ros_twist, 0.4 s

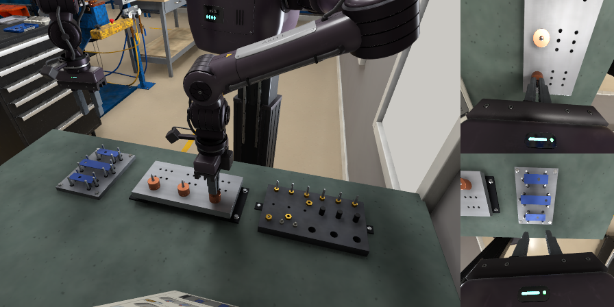R 403 -283 183, 0 0 -100, 34 -94 0, 34. L 412 119 81, 0 0 -100, -97 -23 0, 5. Base. Camera 824 395 571, -69 -38 -61, -49 87 0

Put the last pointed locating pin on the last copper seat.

right_twist: {linear: {x: 0.000, y: 0.000, z: 0.000}, angular: {x: 0.00, y: 0.00, z: 0.00}}
right_gripper: {position: 0.034}
left_twist: {linear: {x: -0.002, y: 0.000, z: -0.013}, angular: {x: 0.00, y: 0.00, z: 0.00}}
left_gripper: {position: 0.000}
cmd_vel: {linear: {x: 0.000, y: 0.000}, angular: {z: 0.000}}
